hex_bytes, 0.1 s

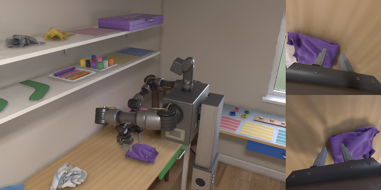R -39 1087 1713, 3 98 -20, 91 -11 -40, 44. L -95 1086 1589, 17 98 12, -91 10 41, 43. Base. Camera 1152, 1 38 92, 100 -2 0

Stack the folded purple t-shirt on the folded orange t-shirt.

80680482C80080080099880780A82A8008008009B3800800800
